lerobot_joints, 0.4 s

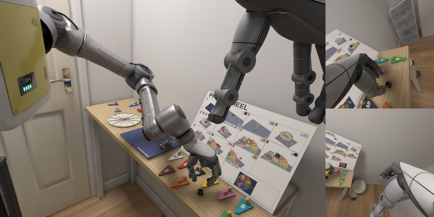R joints 46 83 -12 118 -101 91 -138, 514 -334 438, 0 0 -100, 100 0 0, 104, tips 9 -10 133, 25 112 135, 7 113 135, -11 113 131. L joints 55 30 -86 104 16 -64 80, 594 -34 60, 5 -2 -100, -92 38 -5, 31, tips 15 -27 134, 25 -75 135, 6 -74 135, -11 -43 72. Torso joints 823. Base. Camera 359 -525 519, 17 91 -38, 99 -16 5
{"right_j1.pos": 45.5, "right_j2.pos": 83.0, "right_j3.pos": -11.9, "right_j4.pos": 118.3, "right_j5.pos": -101.3, "right_j6.pos": 90.7, "right_j7.pos": -137.8, "right_grip.pos": 100, "right_thumb_x.pos": 8.8, "right_thumb_y.pos": -9.9, "right_thumb_z.pos": 133.1, "right_index_x.pos": 24.9, "right_index_y.pos": 112.2, "right_index_z.pos": 134.9, "right_middle_x.pos": 6.5, "right_middle_y.pos": 112.7, "right_middle_z.pos": 135.3, "right_ring_x.pos": -11.4, "right_ring_y.pos": 113.1, "right_ring_z.pos": 131.3, "left_j1.pos": 55.3, "left_j2.pos": 30.1, "left_j3.pos": -85.8, "left_j4.pos": 103.8, "left_j5.pos": 16.0, "left_j6.pos": -64.5, "left_j7.pos": 79.8, "left_grip.pos": 30, "left_thumb_x.pos": 14.7, "left_thumb_y.pos": -27.0, "left_thumb_z.pos": 133.8, "left_index_x.pos": 25.4, "left_index_y.pos": -74.6, "left_index_z.pos": 135.5, "left_middle_x.pos": 6.4, "left_middle_y.pos": -74.3, "left_middle_z.pos": 135.3, "left_ring_x.pos": -10.7, "left_ring_y.pos": -43.5, "left_ring_z.pos": 71.8, "t1.pos": 823.5, "forward.pos": 0.0, "left.pos": 0.0, "turn_left.pos": 0.0}

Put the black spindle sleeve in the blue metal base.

{"right_j1.pos": 45.6, "right_j2.pos": 83.0, "right_j3.pos": -11.9, "right_j4.pos": 118.3, "right_j5.pos": -101.3, "right_j6.pos": 90.7, "right_j7.pos": -137.8, "right_grip.pos": 100, "right_thumb_x.pos": 8.8, "right_thumb_y.pos": -9.9, "right_thumb_z.pos": 133.1, "right_index_x.pos": 24.9, "right_index_y.pos": 112.2, "right_index_z.pos": 134.9, "right_middle_x.pos": 6.5, "right_middle_y.pos": 112.7, "right_middle_z.pos": 135.4, "right_ring_x.pos": -11.4, "right_ring_y.pos": 113.0, "right_ring_z.pos": 131.4, "left_j1.pos": 53.0, "left_j2.pos": 28.5, "left_j3.pos": -87.5, "left_j4.pos": 99.0, "left_j5.pos": 12.4, "left_j6.pos": -60.1, "left_j7.pos": 80.8, "left_grip.pos": 29, "left_thumb_x.pos": 14.7, "left_thumb_y.pos": -28.0, "left_thumb_z.pos": 133.8, "left_index_x.pos": 25.4, "left_index_y.pos": -72.6, "left_index_z.pos": 135.5, "left_middle_x.pos": 6.3, "left_middle_y.pos": -72.3, "left_middle_z.pos": 135.3, "left_ring_x.pos": -10.7, "left_ring_y.pos": -43.5, "left_ring_z.pos": 72.0, "t1.pos": 823.2, "forward.pos": 0.0, "left.pos": 0.0, "turn_left.pos": 0.0}
